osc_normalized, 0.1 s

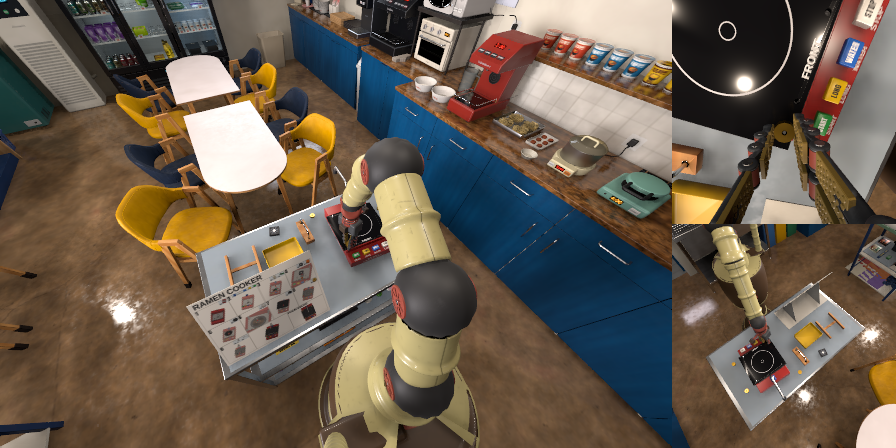R 577 -78 103, 0 0 -100, -91 -42 0, 24. Base. Head -19 53. Camera 50 165 1013, 57 -20 -80, -33 -95 0

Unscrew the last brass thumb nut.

[0.000, 0.000, 0.000, 0.000, 0.000, 0.353, 0.77, 0.000, 0.000, 0.000, 0.000, 0.000]
